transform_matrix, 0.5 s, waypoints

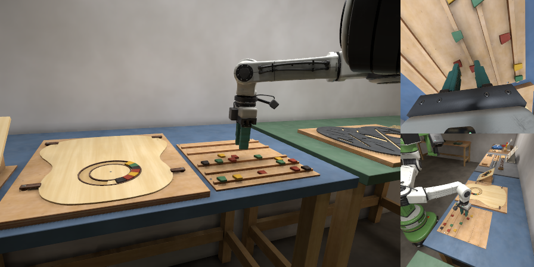R 806 -145 54, 0 0 -100, -95 31 0, 34. Base. Camera 167 315 295, 87 -42 -27, -43 -90 4
matrix: -0.305 -0.952 0.003 0.806 -0.952 0.305 0.001 -0.145 -0.002 -0.003 -1.000 0.054; gripper: 0.034
base: 0.000 0.000 0.000

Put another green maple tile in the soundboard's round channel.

matrix: -0.108 -0.994 0.002 0.796 -0.994 0.108 0.005 -0.203 -0.005 -0.001 -1.000 0.036
